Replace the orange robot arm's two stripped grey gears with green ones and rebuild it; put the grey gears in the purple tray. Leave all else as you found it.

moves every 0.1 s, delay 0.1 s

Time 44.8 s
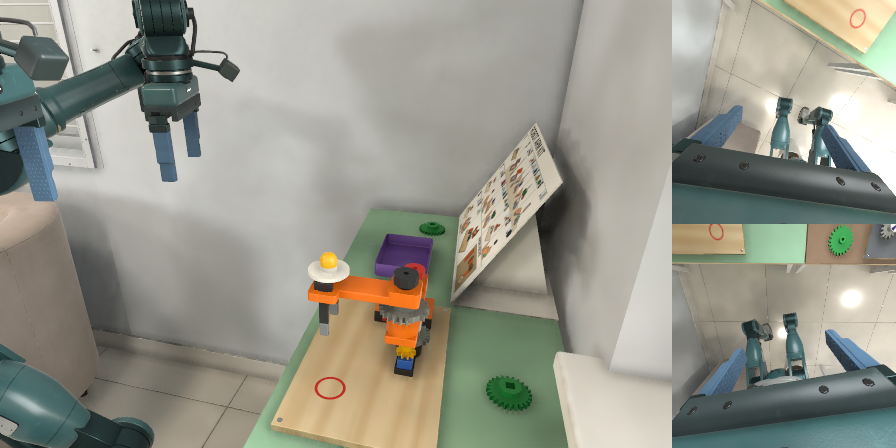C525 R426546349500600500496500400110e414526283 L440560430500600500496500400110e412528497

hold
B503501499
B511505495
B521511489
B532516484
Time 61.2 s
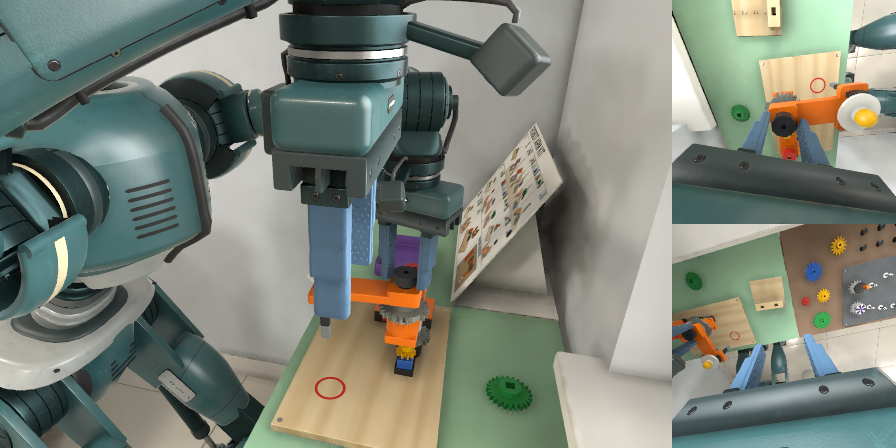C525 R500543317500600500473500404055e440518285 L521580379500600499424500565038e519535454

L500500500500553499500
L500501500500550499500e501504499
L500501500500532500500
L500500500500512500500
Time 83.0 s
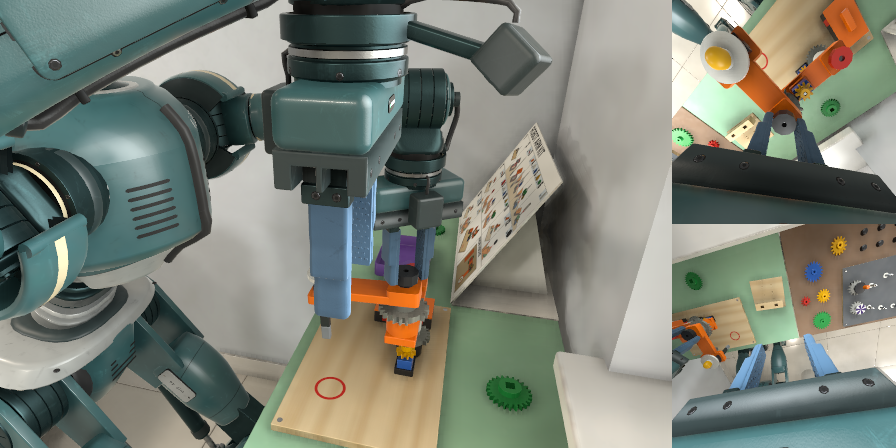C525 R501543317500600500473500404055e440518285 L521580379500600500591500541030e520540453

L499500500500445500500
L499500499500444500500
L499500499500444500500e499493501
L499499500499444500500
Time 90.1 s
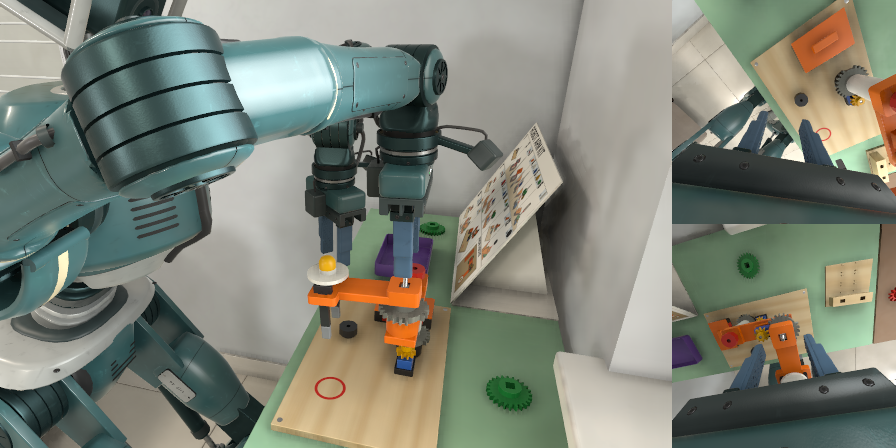C525 R521575379505600498473500404055e475515319 L499598426500600500550500413044e508532500

R500507501500500499500
R501503500
hold
hold
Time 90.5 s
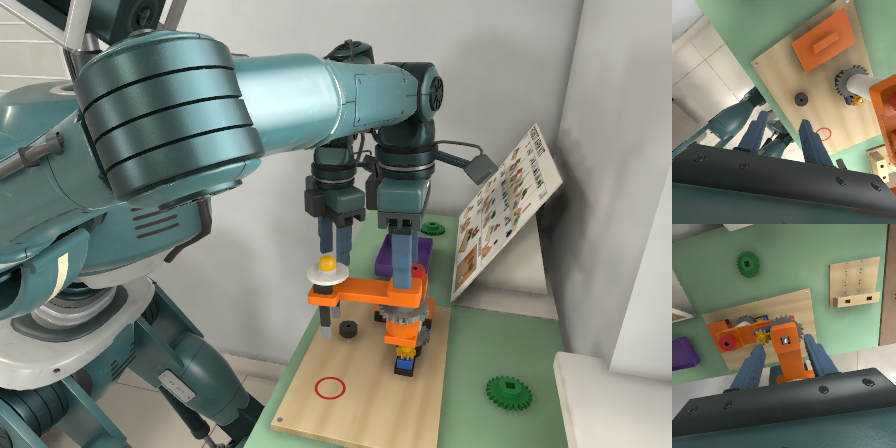C525 R521578380505600498473500404055e476517319 L499598426500600500550500413044e508532500

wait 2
R500508498
R500516497501500500500
R501521498
R501519500
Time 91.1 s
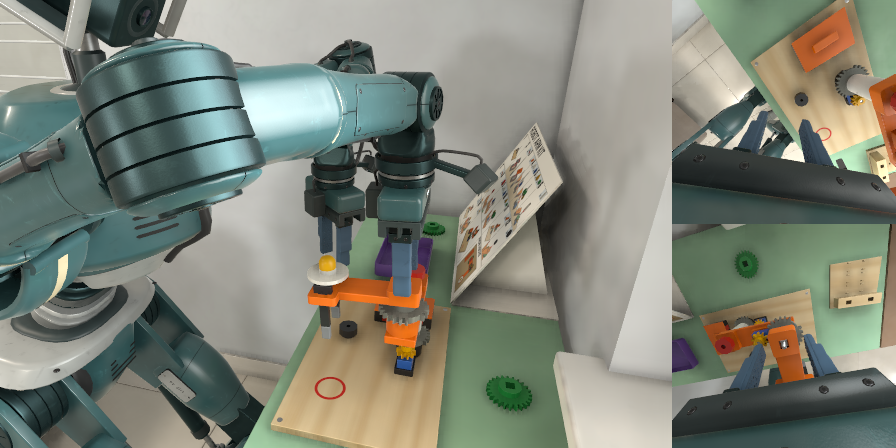C525 R521580379506600498473500404055e476519318 L499598426500600500550500413044e508532500

R500511501
R499504500
hold
R500500500500500500475
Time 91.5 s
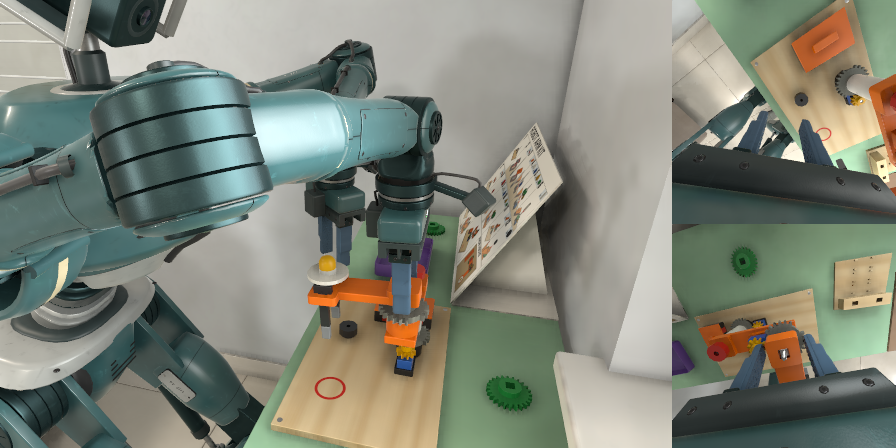C525 R521587379506600499473501404055e477521317 L499598426500600500550500413044e508532500

hold
hold
hold
hold
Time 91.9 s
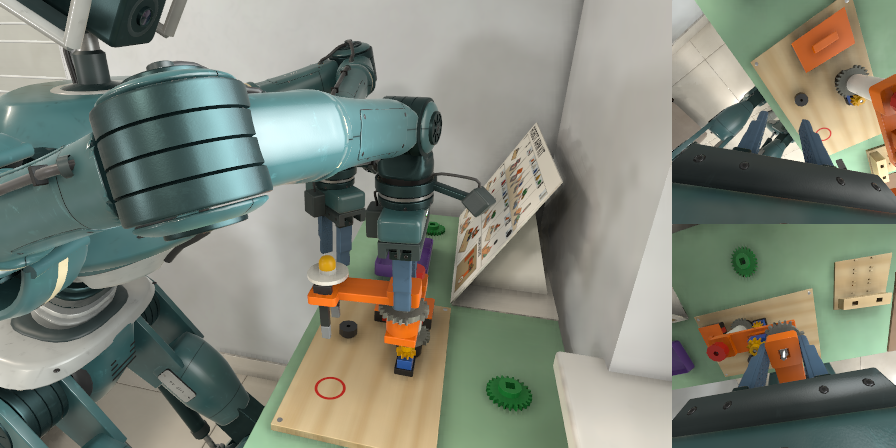C525 R521587379506600499473501404040e477521317 L499598426500600500550500413044e508532500

hold
R500500500500499503500
R501497500501499505500
R501489501501499504500
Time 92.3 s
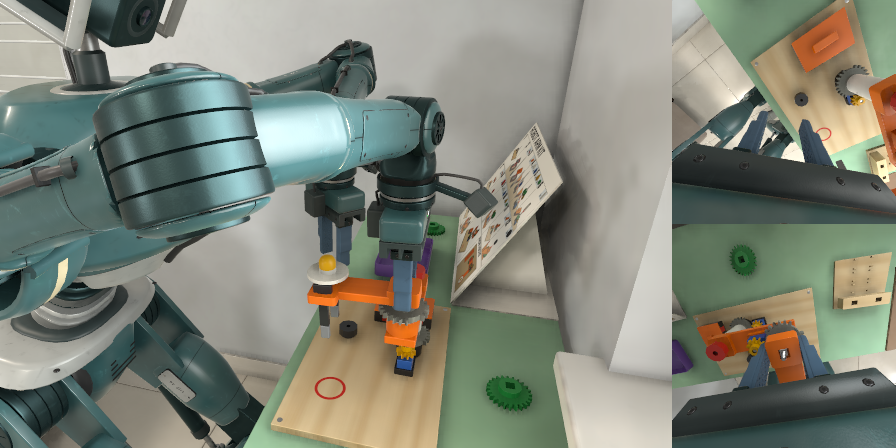C525 R521587379503600499474500404040e478521318 L499598426500600500550500413044e508532500

R501479501e497489504
R500473501
R499473500
R499475496
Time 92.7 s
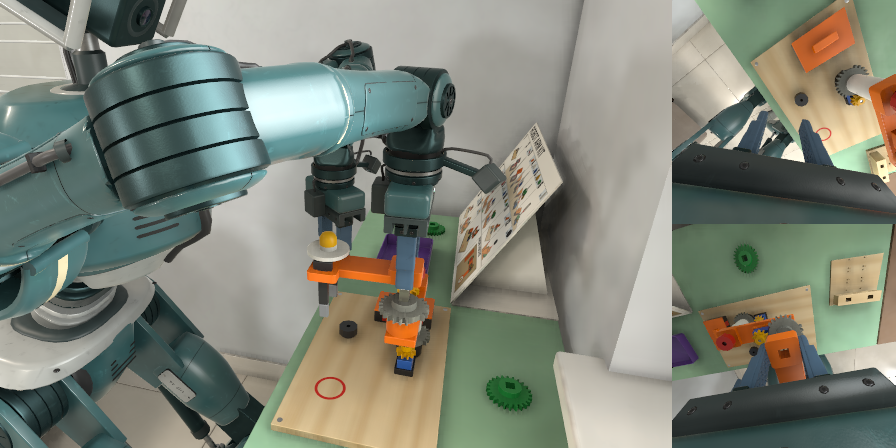C525 R521578380501600500474500403040e477518319 L499598426500600500550500413044e508532500

R498477492
R497480486
R496482479 L500498499
R494483469 L502487496
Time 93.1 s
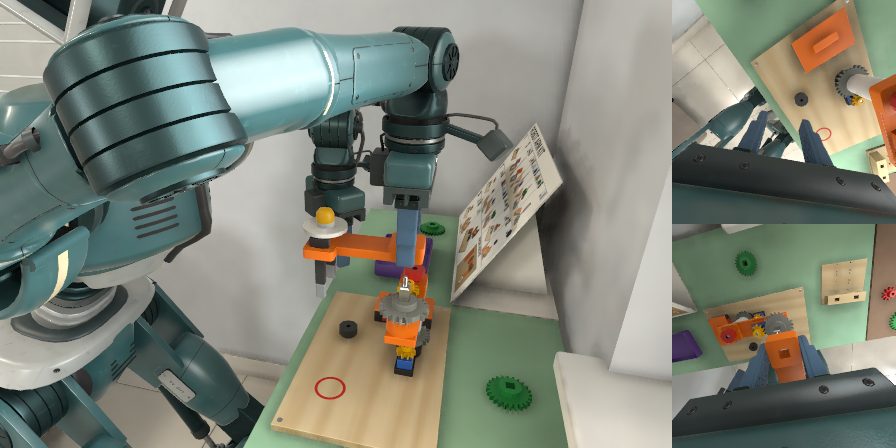C525 R520570376501600500474500403040e474515317 L499598426500600500550500413044e508532500

R492485459e479496473 L505474491
R491489452e475499469 L511465476
R489492449e473503468 L518462462
R489497447e472507468 L522467454
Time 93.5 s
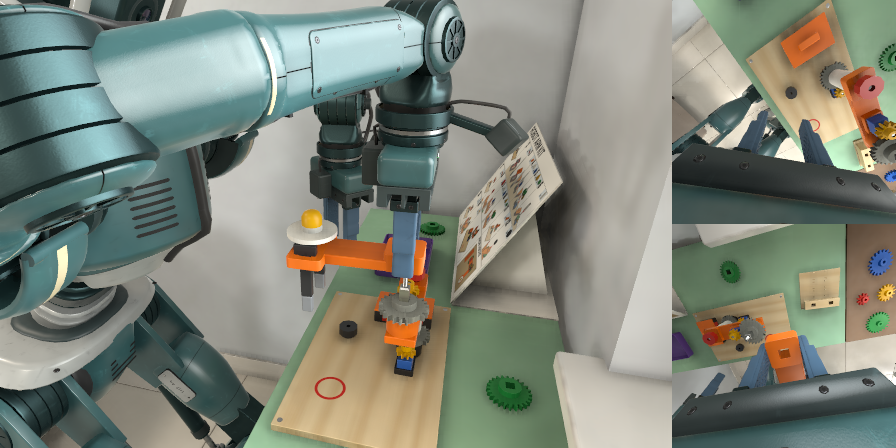C525 R517563357501600500474501403040e465514305 L502587419500600500550500413044e509527496

R489501447e472510470 L524474452
R490509451e475513473 L525480450
R493516457e478515477 L525483447
R495520472 L524490448
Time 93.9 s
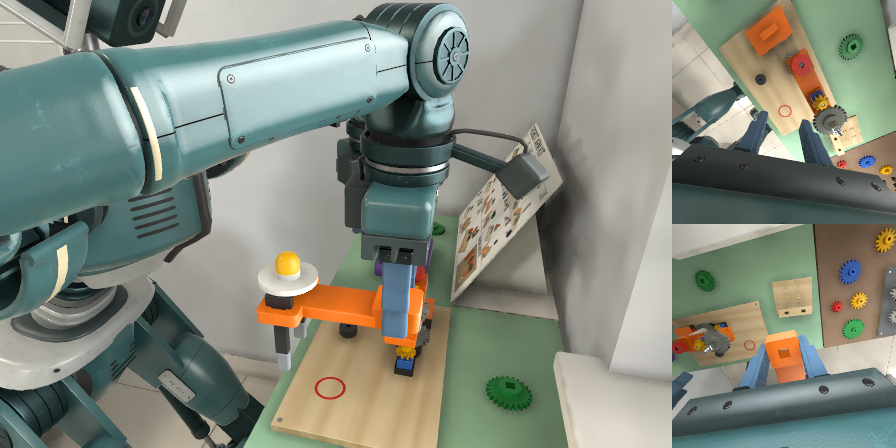C525 R512565335501600500474501403040e453518292 L513576398500600500550500413044e514520476

R498518486 L521497452
R500512495 L515508467
R501507498 L508517483
R501503500 L504516494e501504494
